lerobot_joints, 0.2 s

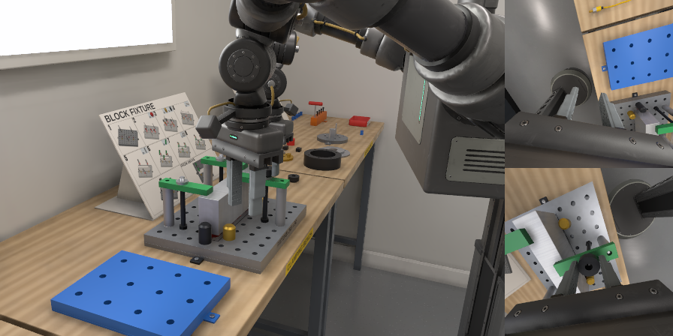R joints 109 18 -112 122 -68 7 124, 425 -128 167, 0 0 -100, -93 36 0, 37. L joints 123 39 -114 132 -72 16 50, 410 260 242, 0 0 -100, 76 -65 0, 39. Torso joints 804. Base. Camera 302 903 514, 14 -94 -32, -99 -16 3
{"right_j1.pos": 108.7, "right_j2.pos": 17.6, "right_j3.pos": -111.6, "right_j4.pos": 122.4, "right_j5.pos": -67.6, "right_j6.pos": 7.2, "right_j7.pos": 124.1, "right_grip.pos": 34, "left_j1.pos": 122.7, "left_j2.pos": 39.5, "left_j3.pos": -114.2, "left_j4.pos": 132.4, "left_j5.pos": -71.7, "left_j6.pos": 16.5, "left_j7.pos": 49.5, "left_grip.pos": 35, "t1.pos": 804.2, "forward.pos": 0.0, "left.pos": 0.0, "turn_left.pos": 0.0}

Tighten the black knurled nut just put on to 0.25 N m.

{"right_j1.pos": 108.8, "right_j2.pos": 17.6, "right_j3.pos": -111.7, "right_j4.pos": 122.3, "right_j5.pos": -67.5, "right_j6.pos": 7.2, "right_j7.pos": 130.0, "right_grip.pos": 22, "left_j1.pos": 122.7, "left_j2.pos": 39.5, "left_j3.pos": -114.2, "left_j4.pos": 132.4, "left_j5.pos": -71.7, "left_j6.pos": 16.5, "left_j7.pos": 49.5, "left_grip.pos": 35, "t1.pos": 804.1, "forward.pos": 0.0, "left.pos": 0.0, "turn_left.pos": 0.0}
